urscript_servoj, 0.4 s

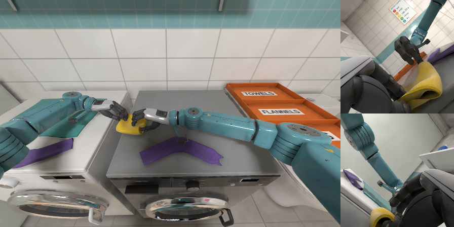R joints 86 22 -88 88 -16 17 88, 533 129 53, 9 73 -67, 8 67 74, 26, tips 15 26 124, 21 67 125, 4 67 125. L joints 87 40 -77 44 -22 87 82, 601 217 33, -3 -65 -76, 3 76 -65, 5, tips 15 -33 125, 22 -52 126, 7 -53 127. Torso joints 183. Base. Head 0 40. Camera 209 0 394, 76 0 -65, 0 -100 0
servoj([1.5084, 0.3852, -1.5390, 1.5307, -0.2807, 0.2890, 1.5396]) # right
rq_move(187) # right
set_thumb([0.015, 0.026, 0.124]) # right
set_index([0.021, 0.067, 0.125]) # right
set_middle([0.004, 0.067, 0.125]) # right
servoj([1.5166, 0.6930, -1.3502, 0.7699, -0.3916, 1.5164, 1.4267]) # left
rq_move(242) # left
set_thumb([0.015, -0.033, 0.125]) # left
set_index([0.022, -0.052, 0.126]) # left
set_middle([0.007, -0.053, 0.127]) # left
set_torso([0.183])
set_base([0.000, 0.000, 0.0000])
set_head([-0.0002, 0.7014])

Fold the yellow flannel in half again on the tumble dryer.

servoj([1.5166, 0.3161, -1.5388, 1.4488, -0.2758, 0.3007, 1.5400]) # right
rq_move(186) # right
set_thumb([0.015, 0.026, 0.125]) # right
servoj([1.5166, 0.6920, -1.3502, 0.7682, -0.3917, 1.5173, 1.4254]) # left
rq_move(255) # left
set_thumb([0.020, -0.071, 0.108]) # left
set_index([0.018, -0.027, 0.113]) # left
set_middle([0.005, -0.038, 0.119]) # left
set_head([0.0019, 0.7006])
